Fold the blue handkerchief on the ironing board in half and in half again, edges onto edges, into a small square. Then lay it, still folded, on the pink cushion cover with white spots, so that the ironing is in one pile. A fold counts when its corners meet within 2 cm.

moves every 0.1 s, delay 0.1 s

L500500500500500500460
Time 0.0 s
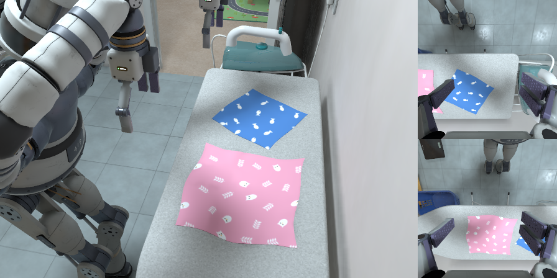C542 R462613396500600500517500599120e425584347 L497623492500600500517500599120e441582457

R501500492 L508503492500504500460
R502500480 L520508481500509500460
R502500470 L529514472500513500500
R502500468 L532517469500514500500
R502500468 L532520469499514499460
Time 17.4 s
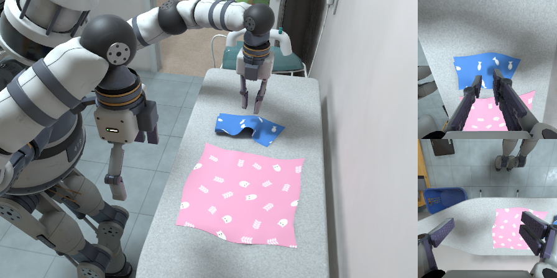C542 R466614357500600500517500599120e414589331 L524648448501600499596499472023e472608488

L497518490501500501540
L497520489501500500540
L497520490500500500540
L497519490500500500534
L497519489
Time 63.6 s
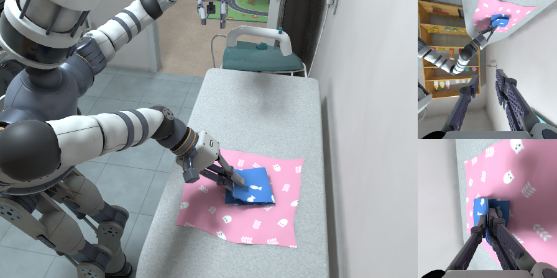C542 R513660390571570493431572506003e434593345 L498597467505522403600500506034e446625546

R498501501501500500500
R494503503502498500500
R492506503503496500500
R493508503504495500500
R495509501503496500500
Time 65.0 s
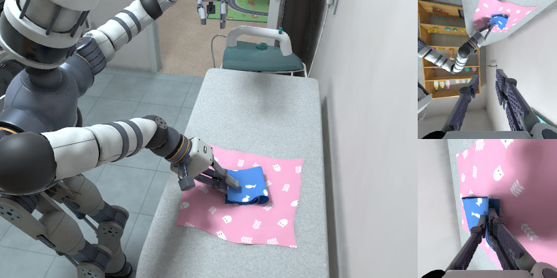C542 R509664391572569501431572506003e433595341 L498597467505522403600500506034e446625546

R501501500
R503501498
R505501497
R507501496
R507501496
R507501496
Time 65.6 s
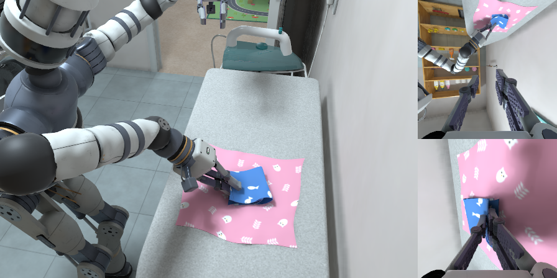C542 R511664390572570501430572506003e433595341 L498597467505522403600500506034e446625546

R505501496
hold
hold
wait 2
R501498500499501500500
R502496500497502500500
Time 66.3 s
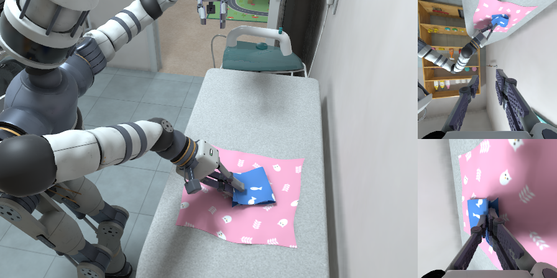C542 R512663389572570500431572505003e433595341 L498597467505522403600500506034e446625546

R502494501495503501500
R501494502494504501500
R500495501
hold
hold
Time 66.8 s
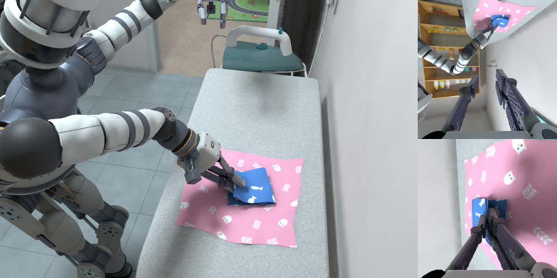C542 R513661390571570493430572504003e434592346 L498597467505522403600500505034e446625546

hold
hold
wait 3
R505493501498500504500e503502502 L499512486505499495473
R510485502497500509500e506504503 L498525471510498489500
R515481503498499513500 L498531463512498486500
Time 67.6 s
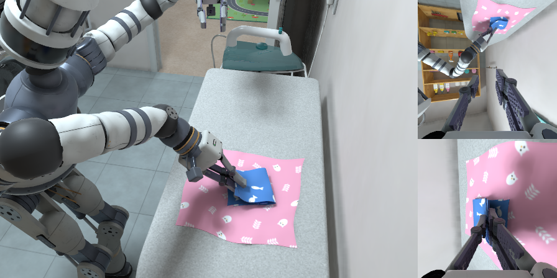C542 R515658390567574491426567502003e435593347 L498602461508528404600493507032e447625546

R518481503498498513500 L498530464512497486500
R521483503498498514500 L498531465512497486500
R523484503499498514500 L499530465513497485500
R524489503499498514500 L500529465513497485500
R525492502499498513500 L500528466512497485500
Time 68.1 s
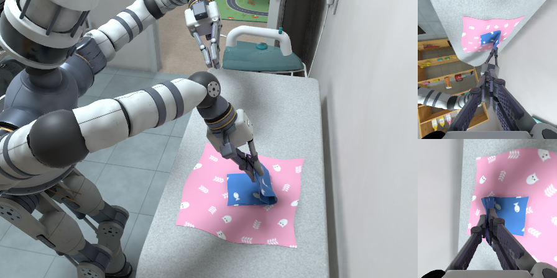C542 R525650392546588491411546498003e444597358 L498617443522545414594467506005e450621542

R525495502499498512500 L500527468512497486500
R523497501499498510500 L500525470512497486500
R515500501499499506500 L500524470512497486500e515487479
L501524470512497485500
L501524469512497485500
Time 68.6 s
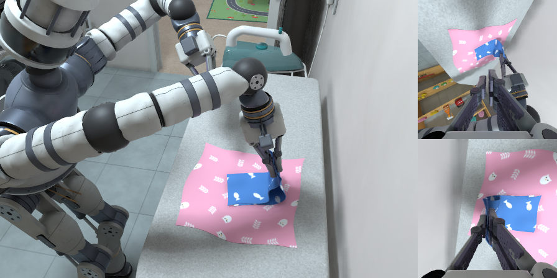C542 R534649393531595491405531495003e453607375 L498630427538556426583445501005e458615532

L502524470512497486500
R500499499 L503525470512497486500
L504525469512497485500
L506525466513497485500
L508526464513497485500e517494445
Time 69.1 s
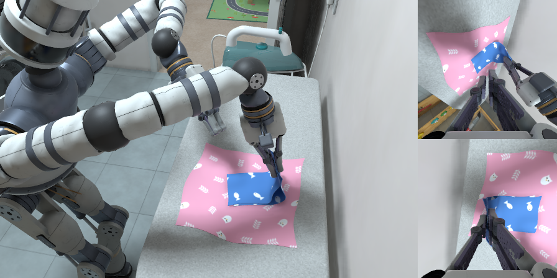C542 R534649393532594491405532495003e453607375 L501643411555559441568427489005e466606512

L511525465511497486500
L514525466510497487500
L517522467509498488500
L517520470508498490500
L517517474507498492500
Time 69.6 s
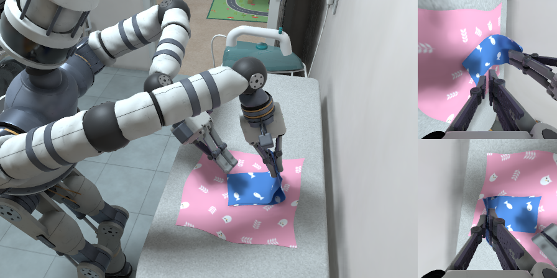C542 R534649393532594491405532495003e453607375 L508655394569556454552418477005e472607486

L516515477506498493500
L511510485503499495500
hold
hold
L500500500
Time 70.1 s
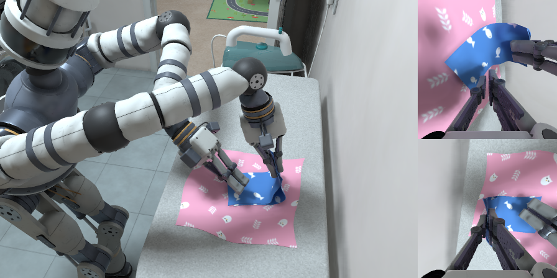C542 R534649393532594491405532495003e453607375 L513659388573554458547416474005e472609477

hold
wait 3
L501501500
L503505498
L506508496501501500500
L506507496
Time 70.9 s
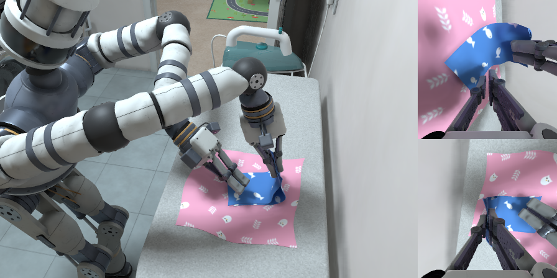C542 R534649393532594491405532495003e453607375 L514661387573554458547416474005e472611476

L505503498
hold
hold
L500501500
hold
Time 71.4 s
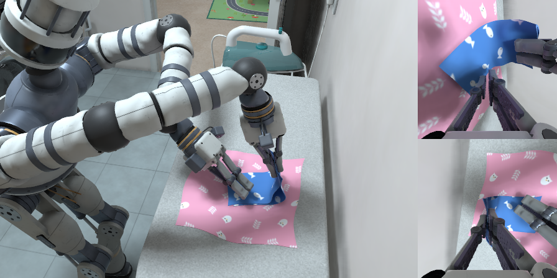C542 R534649393532594491405532495003e453607375 L515662386573554458547416473005e473611475

hold
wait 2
L500501500
hold
L500502500
hold
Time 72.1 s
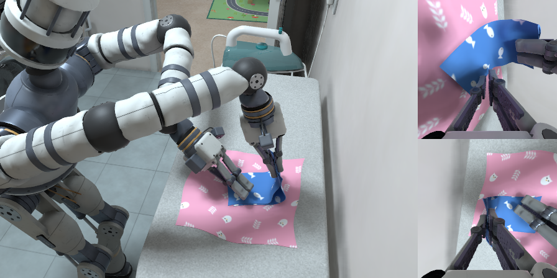C542 R534649393532594491405532495003e453607375 L516662386573554458547416473005e473612475

hold
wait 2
L500501500
hold
hold
L500501500
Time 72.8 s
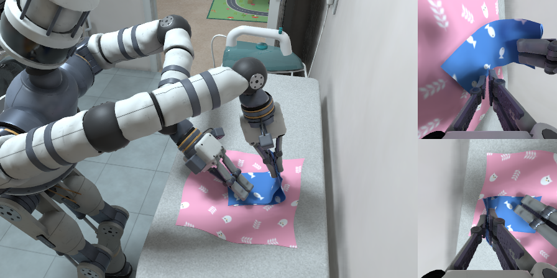C542 R534649393532594491405532495003e453607375 L515663386573554458547416473005e473612475

hold
L500501500
L500501500
L501501500
L503501500
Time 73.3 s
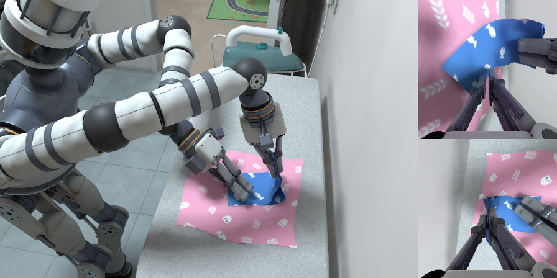C542 R534649393532594491405532495003e453607375 L516663386573554458547416473005e473612475

L505501500
L506501501
L507501501
L507501500
L505501500
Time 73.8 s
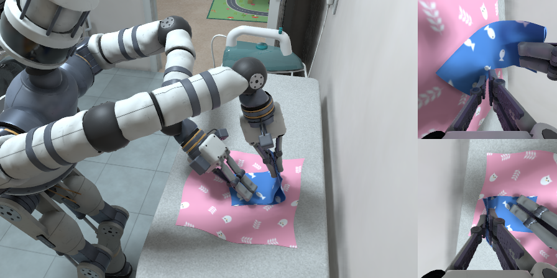C542 R534649393532594491405532495003e453607375 L519664386573554458547416473004e473613475

L503500500
hold
hold
hold
R505500500500499497500 L500501500
R509499500499498494500
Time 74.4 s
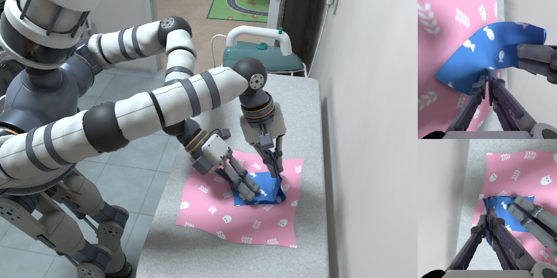C542 R534649393532594491405532495003e453607375 L519664387573554458547416473004e473613475

R511499500499498492500
R509499500499498492500
R506500500499499494500 L500499500
L500496500
L499492501
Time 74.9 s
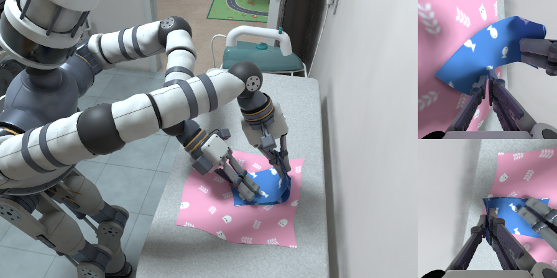C542 R538648393543590490410542492003e452605371 L519664387573554458547416473004e473613475

L498489502
hold
L499497501
L500500500
hold
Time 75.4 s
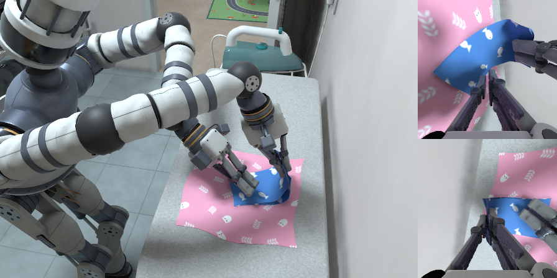C542 R538648393543590490410542492003e452605371 L518660387573554458547416473005e472611476

hold
L491491509499502500500
L483483519499504500500
L479477529500507500500
R498500500500500499500 L480478534500508500500e494486547
R492502499500501495500 L483479540500509500500e492491555
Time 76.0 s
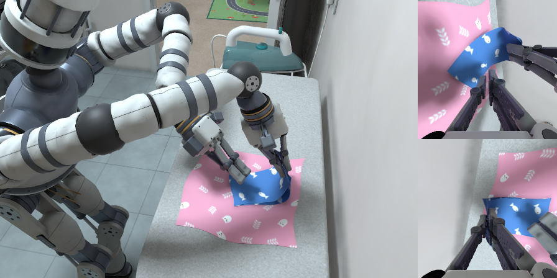C542 R538648393543590490410543492003e451605371 L512654395570554453544416470005e470604491

R484504499501501491500 L486481544500510500500
R477506499502502489500 L489483547501510500500
R474510498503503489500 L493484548501510501500
R473513497503503489500 L498484549501510501500
R474514498503502490500 L500484549500509501500
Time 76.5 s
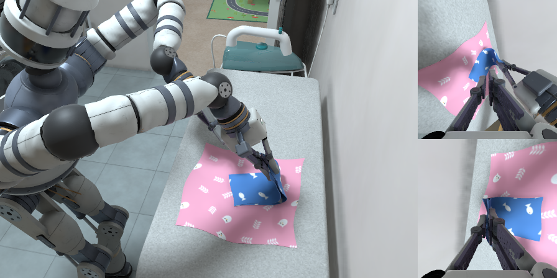C542 R528652392559580490419559497003e440593356 L505644418561553441539415463005e460603521

R475515498502502490500e483489486 L502485547500508501500e472516550
R477516498502502491500e489497485 L503486546500507500500e476525545
R480515499502501493500e494504484 L505487544501506500500e478527537
R484512499501501494500e497505487 L506489541501505500500
R490508500500500496500 L504493526500504501500
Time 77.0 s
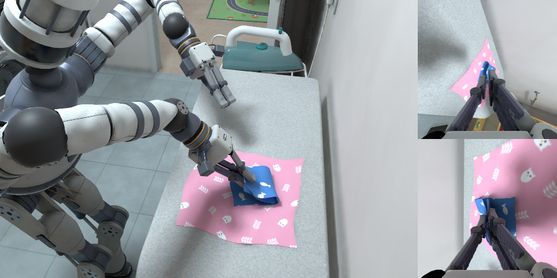C542 R517659391571570492430571501003e435592348 L506637442553553434534415458005e447614542

L502496511
hold
hold
hold
R499499500501500499521
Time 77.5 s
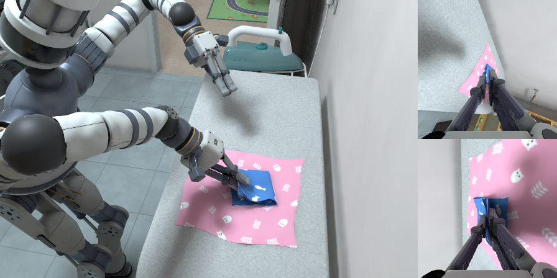C542 R515660391573568492432573501003e435592348 L507636447551554433533416458005e445615544

R497499499502500497500
R497498499
R497498499501500498500
R498498500
Re500504495
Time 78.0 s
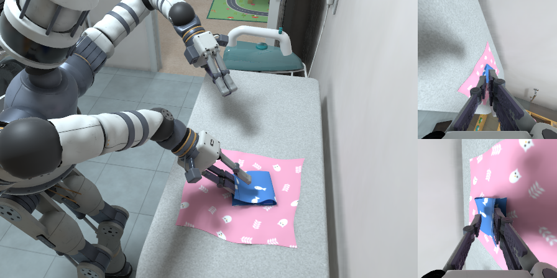C542 R514659390575566494434575503024e434592346 L507636447551554433533416458005e445615544

hold
hold
hold
hold
hold
R496501500500499503500e499502496
